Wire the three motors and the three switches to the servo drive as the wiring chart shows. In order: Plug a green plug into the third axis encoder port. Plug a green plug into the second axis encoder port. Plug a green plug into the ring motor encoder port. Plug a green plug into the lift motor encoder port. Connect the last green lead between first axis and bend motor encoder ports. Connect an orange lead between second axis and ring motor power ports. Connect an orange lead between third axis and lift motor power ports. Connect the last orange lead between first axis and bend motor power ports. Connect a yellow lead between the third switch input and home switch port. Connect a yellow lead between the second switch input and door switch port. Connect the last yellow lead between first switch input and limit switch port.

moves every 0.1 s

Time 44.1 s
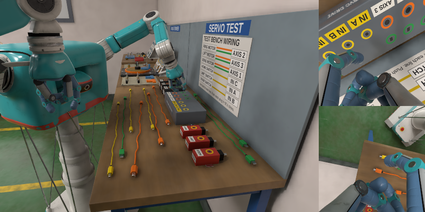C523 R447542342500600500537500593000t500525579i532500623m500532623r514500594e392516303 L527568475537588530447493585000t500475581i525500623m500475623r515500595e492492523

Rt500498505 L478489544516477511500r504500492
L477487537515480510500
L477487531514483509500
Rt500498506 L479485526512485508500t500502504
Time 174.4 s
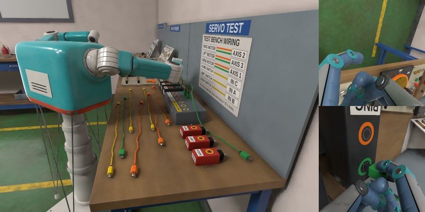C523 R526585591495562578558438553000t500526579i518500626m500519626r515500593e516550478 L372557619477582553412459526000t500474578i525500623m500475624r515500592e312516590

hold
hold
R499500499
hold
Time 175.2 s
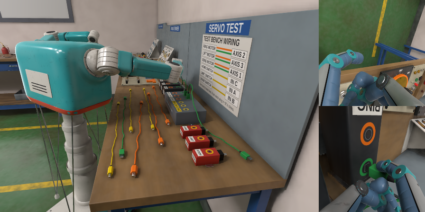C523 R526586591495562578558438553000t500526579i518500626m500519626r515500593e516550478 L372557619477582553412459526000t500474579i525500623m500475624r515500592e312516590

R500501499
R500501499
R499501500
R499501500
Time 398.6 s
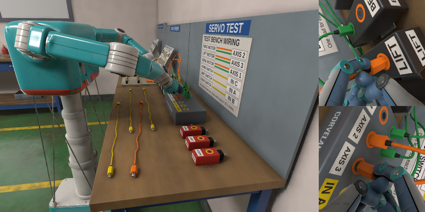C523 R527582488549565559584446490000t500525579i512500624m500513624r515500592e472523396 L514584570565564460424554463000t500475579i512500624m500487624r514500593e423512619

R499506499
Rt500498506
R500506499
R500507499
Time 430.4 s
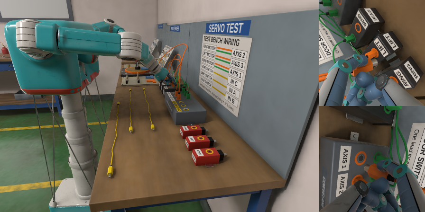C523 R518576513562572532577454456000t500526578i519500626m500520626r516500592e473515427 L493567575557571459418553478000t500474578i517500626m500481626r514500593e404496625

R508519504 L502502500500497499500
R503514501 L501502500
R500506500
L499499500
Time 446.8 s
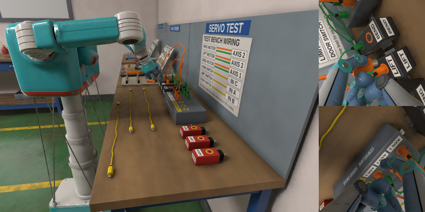C523 R496569497541591510591458506000t500526579i525500624m500525624r516500591e474499423 L498570561565565461424554464000t500474579i517500626m500481626r515500592e411506624

R496500478487492507500 L504500491499498498500
R498500477487492507500 L504500492498498497500
R499502476487491508500 L503501493
R500501476487491507500 L503500492499499498500
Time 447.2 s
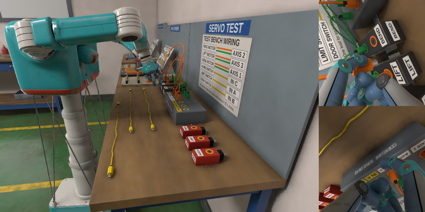C523 R495570487530595496593472525000t500526578i525500624m500525624r515500592e474497420 L500571558568562461426556462000t500474579i517500626m500481626r515500592e413510624

R500501475487491507500 L503500492499498497500
R500501474487491507500 L503501493499498497500
R500501473487491507500 L504500494499498497500
R500502472486491507500 L505500494499499498500
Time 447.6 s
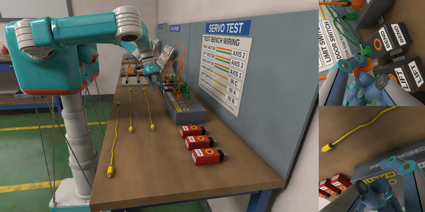C523 R495572475522596481590488542000t500526578i525500624m500525624r516500592e474497418 L502572555571559462430558459000t500474579i517500626m500481626r514500592e415516623

R500502472486492507500e499496498 L505500493499499498500
R500503472487492507500 L506500492499499498500e507508497
R499503471487492507500 L506501493499499498500
R498503470486492507500 L506501493500499498500
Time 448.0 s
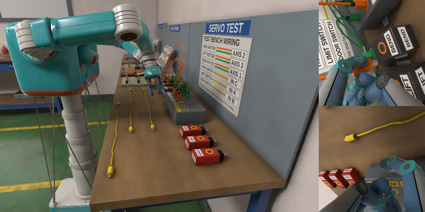C523 R496574462515592464584507554000t500526578i525500624m500525624r516500592e474496416 L505573552573556462432559457000t500474579i517500626m500481626r515500592e417520621

R497504470486492507500 L506503494500499498500
R497505471487492507500 L507502495499499498500
R496507471487492507500 L508502495499499499500
R496510471486492507500 L509503495500499499500
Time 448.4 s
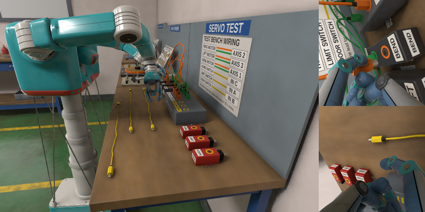C523 R495577449511584447575528560000t500526578i525500624m500525624r516500592e474498414 L508575549575555463434560455000t500474578i517500626m500481626r514500592e420525619

R496514472486491507500 L511504496500499499500
R497521473487491507500 L512506496
R497527475489492506500e502518504 L512508497500499499500
R498530483493495504500 L509511498
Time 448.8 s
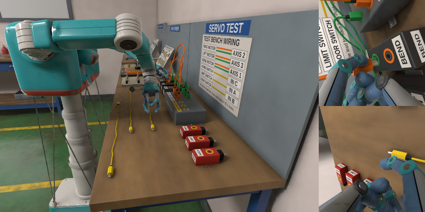C523 R494586436511574433563547562000t500526579i525500624m500525624r516500591e475504415 L514578548576554464435561454000t500474579i517500626m500481626r515500592e424529616

R499531493497498501500 L506512499
R500526499 L503510499
R500518500 L500508499
R500508500
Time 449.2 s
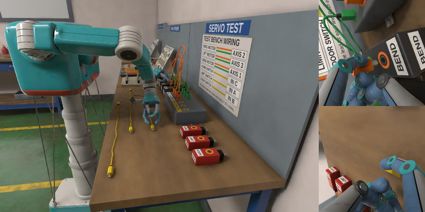C523 R494598434511572431561549562000t500526578i525500624m500525624r515500592e475513417 L516584547576554464436561454000t500474579i517500626m500481626r515500592e425533615

hold
L499498500
R499498500
hold
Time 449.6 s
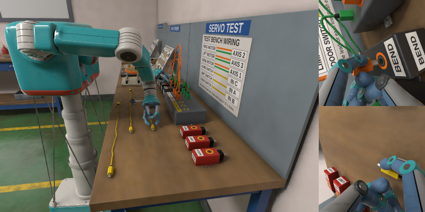C523 R494599434511572431561549562000t500526578i525500624m500525624r516500592e475513417 L516584547576553464436561454000t500474579i517500626m500481626r514500592e425534614

hold
hold
hold
L499497500
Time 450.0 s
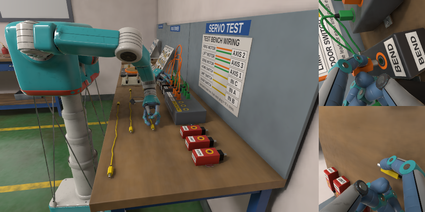C523 R494599434511572431561549562000t500526578i525500624m500525624r516500592e475513417 L516584547576553464436561454000t500474579i517500626m500481626r515500592e425534614

hold
hold
hold
L500498500
L500499500499500500500
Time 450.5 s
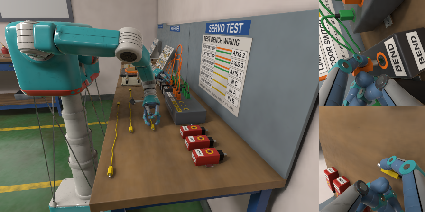C523 R494599434511572432561549562000t500526578i525500624m500525624r516500592e475513417 L516584547576553464436561454000t500474578i517500626m500481626r514500592e425534615

L499501500
L499501500
L499501500
L499501501499500499500
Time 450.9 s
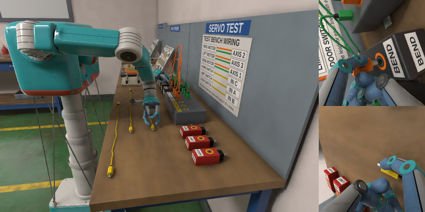C523 R494599434511572431561549562000t500526579i525500624m500525624r516500591e475513417 L516585547576553463436561453000t500474579i517500626m500481626r515500592e425535614

L499500501
L499500500
hold
hold
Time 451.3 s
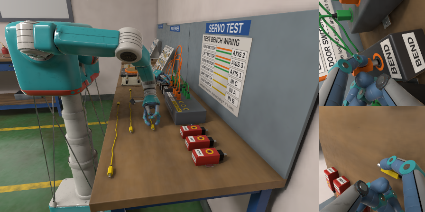C523 R494599434511572432561549562000t500526578i525500624m500525624r516500592e475513417 L516586547577552463436561453000t500474578i517500626m500481626r514500592e424536614

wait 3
L499498500
L498499501
L498500501
hold
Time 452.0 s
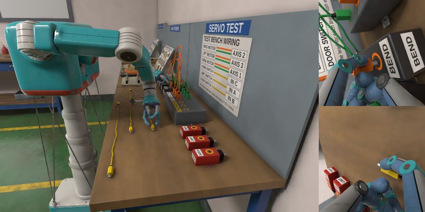C523 R494599434511572431561549562000t500526578i525500624m500525624r516500592e475513417 L515586548577552463436561453000t500474579i517500626m500481626r515500592e424536614

L499499499
L499500499
hold
L499499500
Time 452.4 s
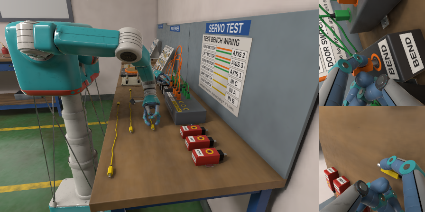C523 R494599434511572432561549562000t500526578i525500624m500525624r516500592e475513417 L515587547577552463436561453000t500474578i517500626m500481626r514500592e424537614

L499499500
L499500500
hold
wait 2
L499500500
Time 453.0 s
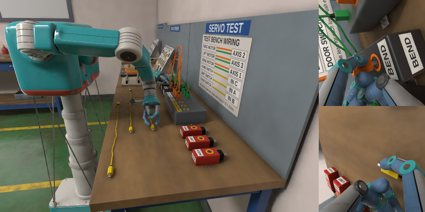C523 R494599434511572432561549562000t500526578i525500624m500525624r516500592e475513417 L515587547577552463436561453000t500474579i517500626m500481626r515500592e423537614

hold
L499500500
L499500500
L499501500
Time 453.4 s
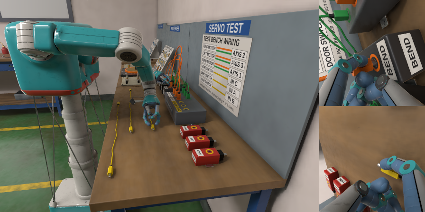C523 R494599434512572432561549562000t500526578i525500624m500525624r516500592e475513417 L515587547577552463436561453000t500474578i517500626m500481626r514500592e423537614

L499501501
L499501501
hold
hold
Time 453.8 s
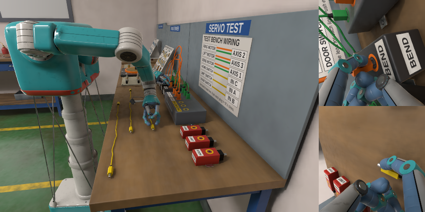C523 R494599434512572432561549562000t500526579i525500624m500525624r516500591e475513417 L515588548577552463436561453000t500474579i517500626m500481626r515500592e423538614

L499500500
L500501500
L500501500
L499502501
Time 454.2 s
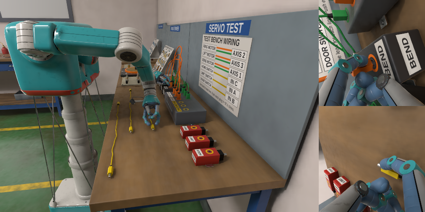C523 R494599434512572432561549562000t500526578i525500624m500525624r516500592e475513417 L515588548577552463436561453000t500474578i517500626m500481626r514500592e423538614

hold
L500498500
L500498500
hold
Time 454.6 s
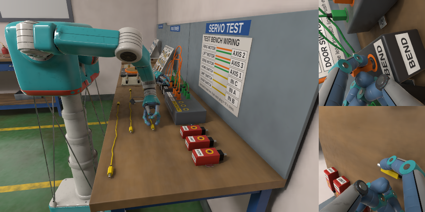C523 R494599434512572432561549562000t500526579i525500624m500525624r516500591e475513417 L515588548577552463436561453000t500474579i517500626m500481626r515500592e423538614

hold
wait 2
Li507500500m500492500
Li506500499m500493499
Li506500499
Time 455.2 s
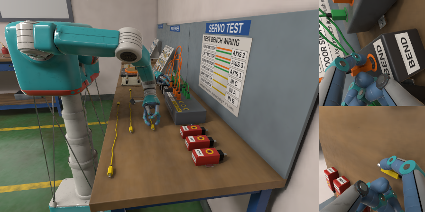C523 R494599434511572431561549562000t500526578i525500624m500525624r516500592e475513417 L515589548577552463436561453000t500474578i521500625m500477625r515500592e423538614

Li508500499m500493500
Li506500501m500497501
Li504500500m500498499
Li502500499
Lm500499498
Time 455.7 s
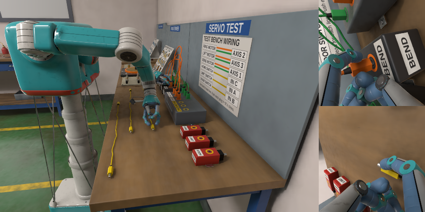C523 R494599434511572432561549562000t500526579i525500624m500525624r516500591e475513417 L515588548577552463436561453000t500474578i527500624m500473624r515500592e423538614

hold
Li501500499
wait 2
L499496500
L499493500
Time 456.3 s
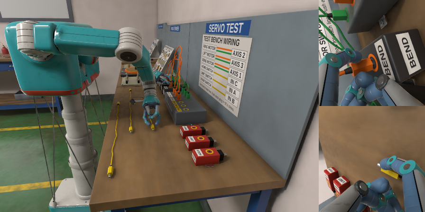C523 R494599434511572431561549562000t500526578i525500624m500525624r516500592e475513417 L515588548577552463436561453000t500474578i528500623m500472624r514500592e423538614

L500489500500500501500
L501488499501500503500
L502487498503500505500
L503487499503500507500
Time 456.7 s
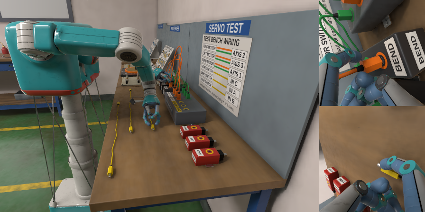C523 R494599434511572431561549562000t500526579i525500624m500525624r516500591e475513417 L516583547574557464433558454000t500474578i528500623m500472624r515500592e426532614

L504490499503500507500
L503493499503500507500
L501495499
L500497500501500501500
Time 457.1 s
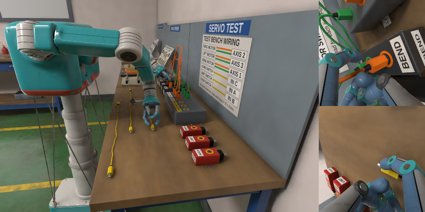C523 R494599434511572432561549562000t500526578i525500624m500525624r516500592e475513417 L517582547569564466428554456000t500474579i528500623m500472624r515500592e431524613

L499498500
hold
Li492500500m500508499
Li494500501m500506501
Li494500501m500506501
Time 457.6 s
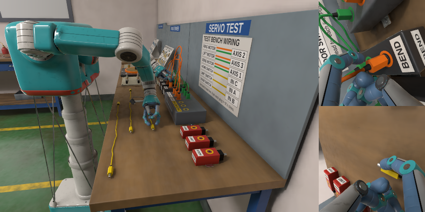C523 R494599434511572432561549562000t500526578i525500624m500525624r516500592e475513417 L517581547569564467428554456000t500474578i523500624m500477624r515500592e431524613

Li493500500m500507500
Li492500499m500508499
Li491500499m500509499
Li491500498m500509498
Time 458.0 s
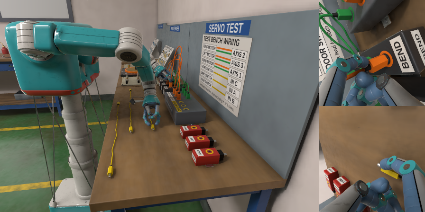C523 R494599434511572432561549562000t500526578i525500624m500525624r516500592e475513417 L517582547569564467428554456000t500474579i515500624m500485624r515500592e431524613

Li490500497m500510497
Li490500496m500510496
Li490500496m500510496
Li490500496
Lr504500491
hold
Lm500510496
hold
L499500500
